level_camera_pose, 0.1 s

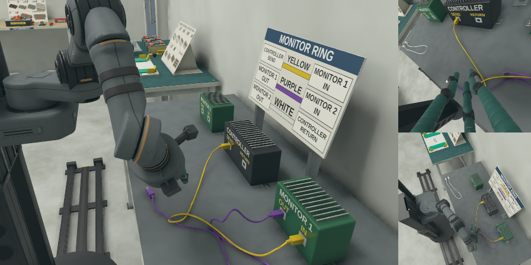R -57 455 641, 14 74 66, 99 -7 -14, 28. Base. Camera 560, 0 45 89, 100 0 0
R486614410514574566599493486028 B500500500

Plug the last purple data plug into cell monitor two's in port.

R478614411492570571599510500028
